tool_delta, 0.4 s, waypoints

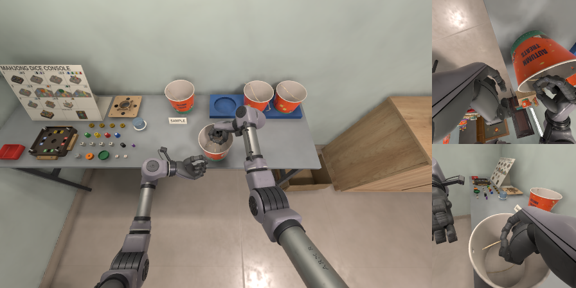R -5 678 368, -33 87 -37, -79 -4 61, 0, tips 15 41 109, 21 50 110, 5 45 63, -12 43 56, -28 40 51. L -37 645 266, 92 -23 32, -28 -95 13, 5, tips 16 -32 108, 22 -60 110, 5 -44 74, -11 -40 66, -27 -37 60. Base. Head 0 62. Camera 1596, 0 88 47, 100 0 0

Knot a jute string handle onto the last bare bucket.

R496499496525508519500t501508496i499493495m500500500r500500500l500500500 L501500500t500501499i500500500m500500500r500500500l500500500 B500500500
